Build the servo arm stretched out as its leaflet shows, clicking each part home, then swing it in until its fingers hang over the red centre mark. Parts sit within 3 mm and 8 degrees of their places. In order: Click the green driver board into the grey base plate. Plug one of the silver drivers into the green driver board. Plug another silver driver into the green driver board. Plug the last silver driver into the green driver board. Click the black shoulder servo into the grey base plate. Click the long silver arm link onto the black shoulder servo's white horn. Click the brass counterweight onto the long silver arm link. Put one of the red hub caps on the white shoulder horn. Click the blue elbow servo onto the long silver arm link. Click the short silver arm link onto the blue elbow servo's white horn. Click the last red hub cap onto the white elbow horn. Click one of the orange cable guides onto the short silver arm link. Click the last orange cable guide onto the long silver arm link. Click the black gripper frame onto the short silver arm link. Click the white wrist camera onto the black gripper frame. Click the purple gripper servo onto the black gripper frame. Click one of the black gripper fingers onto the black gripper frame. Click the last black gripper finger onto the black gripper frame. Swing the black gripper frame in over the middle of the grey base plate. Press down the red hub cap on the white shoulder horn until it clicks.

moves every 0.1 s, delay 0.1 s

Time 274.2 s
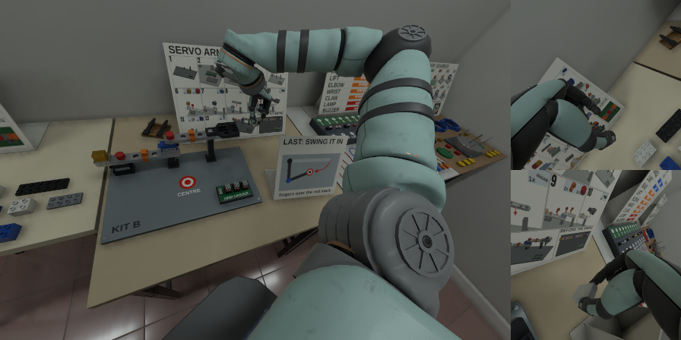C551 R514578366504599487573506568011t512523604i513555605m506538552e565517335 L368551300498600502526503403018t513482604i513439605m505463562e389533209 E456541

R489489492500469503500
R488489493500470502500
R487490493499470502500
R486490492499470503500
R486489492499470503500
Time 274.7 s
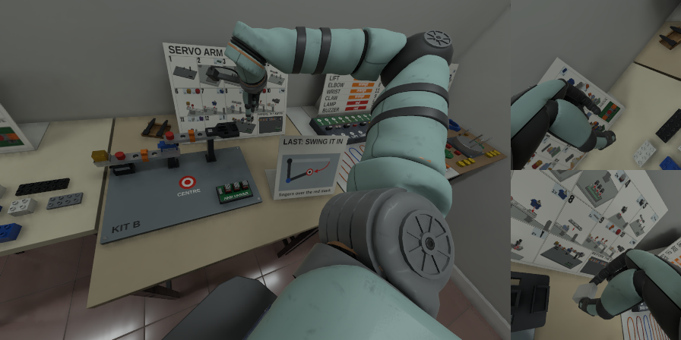C551 R507573362507599490522508597011t512523604i513555605m506538552e573517332 L368551300498600502526503403018t513482604i513439605m505463562e389533209 E456541

R485489491499469502500
R484491491499471502500
R486495492499475502500
R489501494498480501500
R494507496498488501500
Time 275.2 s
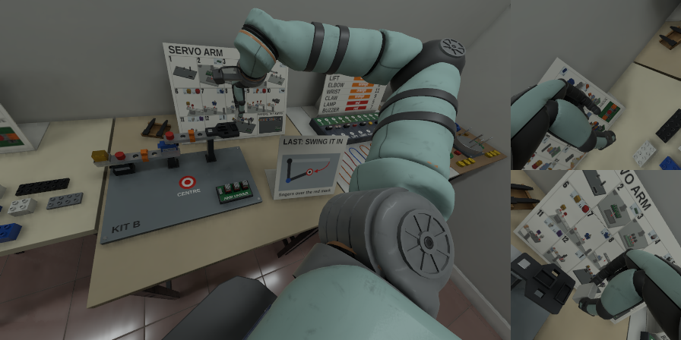C551 R498569358509599493466509594011t512523604i513555605m506538552e577518331 L367551300498600502526503403018t513482604i513439605m505463562e389533209 E456541

R498510498
R500507498500499501500
hold
hold
hold
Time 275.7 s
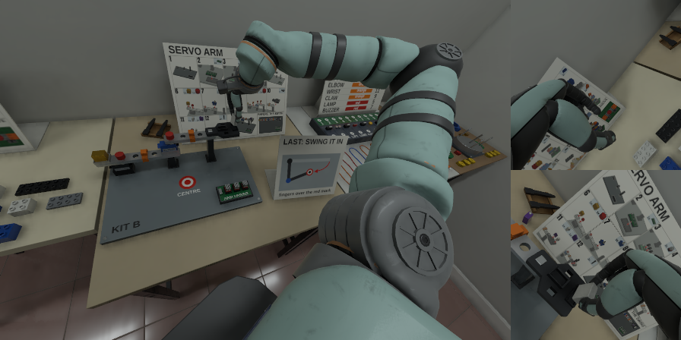C551 R496573357508599493456510589011t512523604i513555605m506538552e578519331 L368551300498600502526503403018t513482604i513439605m505463562e389533209 E456541

R501500500501503499500
R502502501502505499500t502510497
R501503500502504500500
R501502499
R501501499
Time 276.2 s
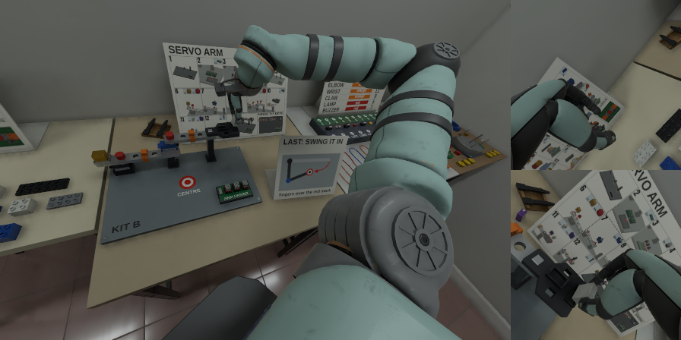C551 R497574358509599495460509591011t513523604i513554605m506538552e577519331 L367551300498600502526503403018t513482604i513439605m505463562e389533209 E456541

R501500499
R501500501
R501499502501500499500
R500499499504500497500e492495502
R499500496508501495500
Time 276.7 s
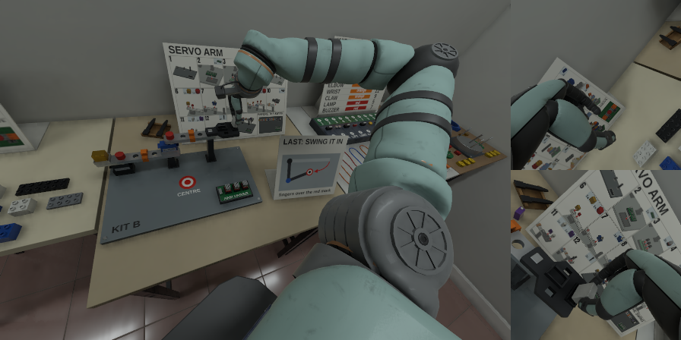C551 R497575359509599495461508592011t513523604i513554605m506538552e577520331 L367551300498600502526503403018t513482604i513439605m505463562e389533209 E456541

R498500495511501493500
R497500494511501492500
R497500494509501494500
R498500496506500496500
R500499497503500498500
